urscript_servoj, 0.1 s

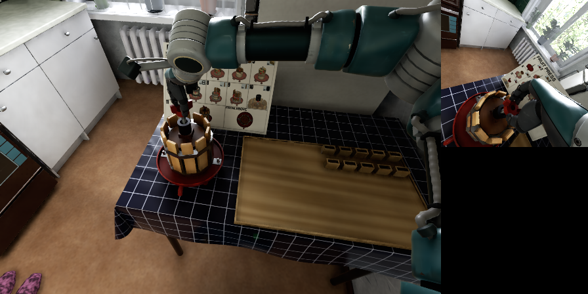R joints 110 18 -101 98 76 -62 61, 549 115 260, 0 -1 -100, 90 44 0, 25, tips 14 26 124, 24 65 125, 7 66 125, -10 43 56, -22 42 51. Torso joints 630. Base. Camera 132 1 597, 65 2 -76, 4 -100 0
servoj([1.9172, 0.3066, -1.7587, 1.7144, 1.3214, -1.0898, 1.0731])
rq_move(190)
set_thumb([0.014, 0.026, 0.124])
set_index([0.024, 0.065, 0.125])
set_middle([0.007, 0.066, 0.125])
set_ring([-0.010, 0.043, 0.056])
set_little([-0.022, 0.042, 0.051])
set_torso([0.630])
set_base([0.000, 0.000, 0.0000])

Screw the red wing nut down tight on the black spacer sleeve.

servoj([1.9052, 0.3061, -1.7667, 1.7236, 1.3006, -1.0870, 1.0955])
rq_move(230)
set_thumb([0.017, 0.055, 0.114])
set_index([0.022, 0.051, 0.120])
set_middle([0.006, 0.051, 0.119])
set_ring([-0.010, 0.043, 0.055])
set_base([0.000, 0.000, 0.0002])
